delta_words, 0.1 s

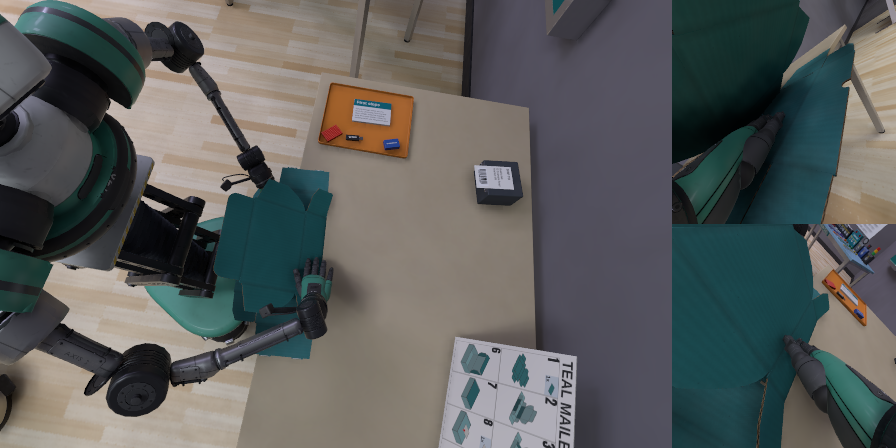R -23 948 112, -1 98 -17, 5 17 98, 30, tips 56 104 74, 27 145 95, 4 153 102, -18 144 98, -40 121 88. L -118 1020 357, 19 95 -26, -55 32 77, 30, tips 56 -104 75, 27 -143 97, 4 -154 101, -17 -143 97, -40 -123 85. Base. Camera 1756, 5 94 33, 100 -5 0

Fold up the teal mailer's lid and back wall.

R left 2 down 11 near 3 tipnear 4 ccw 1 close 2t499500500i507496503m500500500l499502497 L left 2 down 9 away 3 tipaway 2 tipleft 2 close 15t500500500i500502502m499510510r500504504l500500500 B500500500
